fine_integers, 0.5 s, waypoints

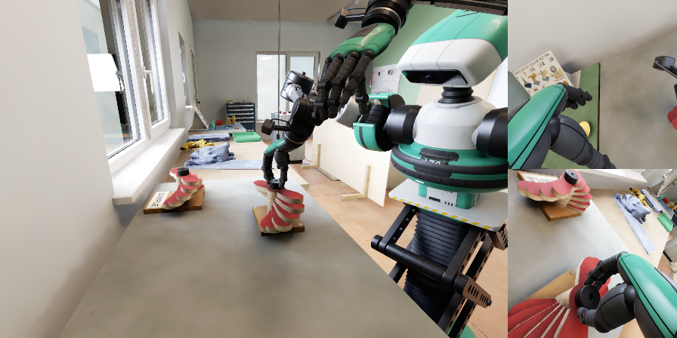R 486 -245 125, -1 0 -100, -2 -100 0, 32, tips 16 20 125, 24 67 125, 7 69 125, -10 43 56, -22 42 51. L 524 -10 332, 0 0 -100, -100 0 0, 96, tips 15 12 123, 21 -106 124, 4 -106 125, -13 -107 122, -28 -104 102. Base. Camera 897 276 362, -52 -80 -29, -84 55 -2
48640,-24516,12503,31378,-297,-190,3243,1601,2043,12471,2427,6708,12536,657,6865,12530,-998,4282,5579,-2185,4186,5085,52433,-953,33216,22209,-22208,-2,9600,1508,1200,12309,2109,-10566,12424,398,-10620,12530,-1253,-10689,12154,-2814,-10439,10221,0,0,0

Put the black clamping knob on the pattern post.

48722,-24433,12404,30336,8418,-154,4653,1555,1496,12469,2428,7706,12538,657,7695,12532,-998,4182,5879,-2185,4086,5335,52408,-974,33220,22210,-22211,6,9600,1508,1200,12309,2109,-10566,12423,398,-10620,12530,-1253,-10689,12154,-2814,-10439,10221,-2,2,-2
